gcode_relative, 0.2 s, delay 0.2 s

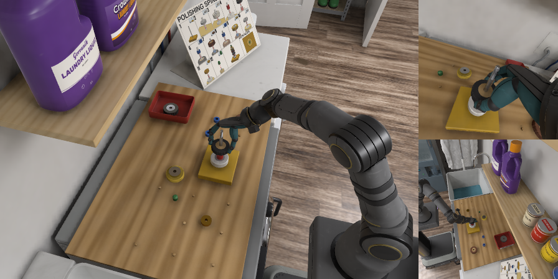R 483 -222 123, 15 41 -90, 93 -36 0, 50, tips 12 9 105, 20 71 106, 5 72 105. Base. Camera 391 407 902, 13 -63 -76, -97 -23 3

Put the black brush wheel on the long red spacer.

G91 G1 X-0.2 Y-0.4 Z-1.3 A0.0 B0.0 C0.0 S35.1
